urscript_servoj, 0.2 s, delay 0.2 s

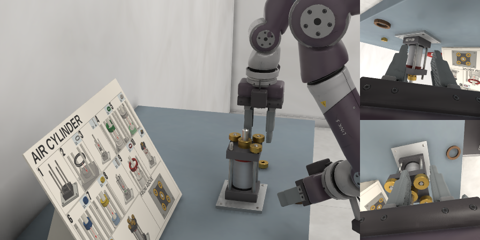R joints -19 43 31 79 0 28 -78, 462 -47 140, -1 0 -100, -99 -14 1, 35. L joints 4 52 64 95 -32 -80 -20, 350 90 80, 66 -48 -58, 59 81 0, 42. Torso joints 889. Base. Camera 173 1162 633, 34 -87 -35, -93 -37 1
servoj([-0.3400, 0.7485, 0.5424, 1.3731, -0.0014, 0.4812, -1.3681]) # right
rq_move(161) # right
servoj([0.0630, 0.9070, 1.1193, 1.6599, -0.5604, -1.4022, -0.3419]) # left
rq_move(141) # left
set_torso([0.889])
set_base([0.000, 0.000, 0.0000])

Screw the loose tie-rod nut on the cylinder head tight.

servoj([-0.3459, 0.7311, 0.5568, 1.3890, -0.0066, 0.4588, -1.0399]) # right
rq_move(255) # right
